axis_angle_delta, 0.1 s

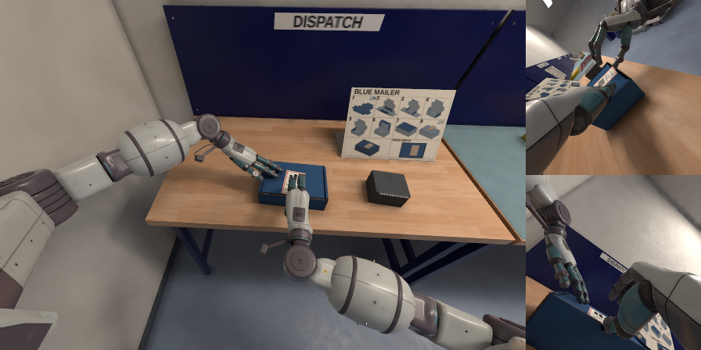R 546 -80 110, 86 -7 -50, 50 -4 86, 38, tips 22 29 153, 30 87 155, 5 87 154. L 672 93 53, 20 -9 -97, 18 98 -6, 35, tips 73 -128 92, 38 -177 120, 7 -190 125. Base. Camera 105 4 695, 65 3 -76, 5 -100 0

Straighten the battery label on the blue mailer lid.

right position: 0.0 0.0 -0.1; rotation: 0.54 -0.83 -0.15 0.4; gripper: 3.7; thumb: 0.0 0.0 0.0
left position: 0.1 0.0 0.0; rotation: 0.94 -0.26 -0.23 0.3; gripper: 3.5; thumb: -0.1 0.0 0.0; index: 0.1 0.1 0.1; middle: 0.0 0.0 0.1
base: 0.0 0.0 0.0
